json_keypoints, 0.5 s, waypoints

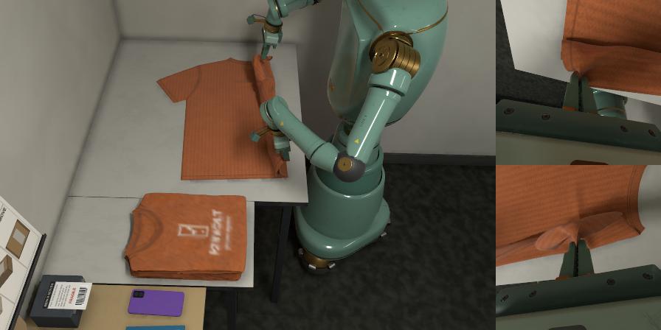R 368 -243 151, 20 0 -98, 1 -100 0, 3. L 320 220 78, -24 0 -97, 0 -100 0, 3. Base. Camera 517 1281 1255, -4 -65 -76, -100 4 2
{"right": {"points": [344.0, -242.5, 268.1, 368.2, -230.9, 150.6, 368.4, -254.3, 150.6]}, "left": {"points": [348.8, 220.4, 194.9, 319.8, 208.8, 78.5, 319.7, 231.9, 78.5]}, "base": [0.0, 0.0, 0.000]}

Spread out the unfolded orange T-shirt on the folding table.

{"right": {"points": [343.4, -242.5, 268.3, 367.7, -232.6, 150.8, 368.0, -252.6, 150.9]}, "left": {"points": [348.3, 220.4, 195.1, 319.4, 209.9, 78.6, 319.3, 230.9, 78.7]}, "base": [-12.6, 0.0, 0.000]}
